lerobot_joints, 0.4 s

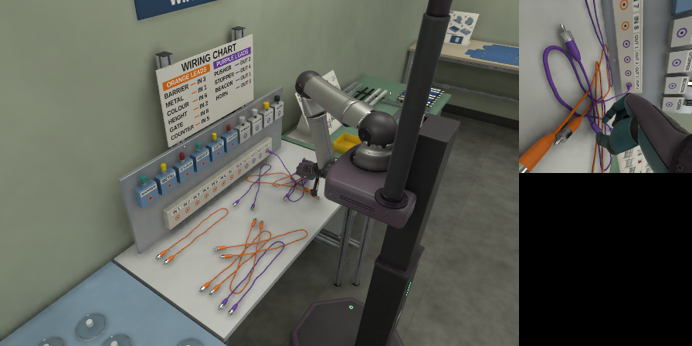R joints 23 86 -8 111 -1 -73 -43, 418 -240 34, 18 -64 -75, 98 19 8, 9, tips 15 30 124, 15 64 125, 6 43 75, -10 40 66, -21 39 60. Torso joints 931. Base. Camera -253 1022 1055, 49 -66 -58, -80 -59 0
{"j1.pos": 23.3, "j2.pos": 86.0, "j3.pos": -8.2, "j4.pos": 110.9, "j5.pos": -0.9, "j6.pos": -73.3, "j7.pos": -42.5, "grip.pos": 10, "thumb_x.pos": 15.2, "thumb_y.pos": 29.6, "thumb_z.pos": 124.0, "index_x.pos": 15.3, "index_y.pos": 64.2, "index_z.pos": 125.0, "middle_x.pos": 6.4, "middle_y.pos": 43.4, "middle_z.pos": 74.5, "ring_x.pos": -10.1, "ring_y.pos": 40.4, "ring_z.pos": 65.8, "little_x.pos": -21.4, "little_y.pos": 39.2, "little_z.pos": 59.6, "t1.pos": 931.4, "forward.pos": 0.0, "left.pos": 0.0, "turn_left.pos": 0.0}

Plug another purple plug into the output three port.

{"j1.pos": 22.9, "j2.pos": 89.3, "j3.pos": -7.9, "j4.pos": 107.8, "j5.pos": 0.4, "j6.pos": -73.9, "j7.pos": -43.2, "grip.pos": 10, "thumb_x.pos": 14.7, "thumb_y.pos": 29.2, "thumb_z.pos": 123.8, "index_x.pos": 15.1, "index_y.pos": 64.5, "index_z.pos": 125.0, "middle_x.pos": 6.3, "middle_y.pos": 43.5, "middle_z.pos": 74.0, "ring_x.pos": -10.1, "ring_y.pos": 40.4, "ring_z.pos": 65.8, "little_x.pos": -20.9, "little_y.pos": 39.5, "little_z.pos": 59.5, "t1.pos": 931.4, "forward.pos": 0.2, "left.pos": 0.0, "turn_left.pos": 0.0}
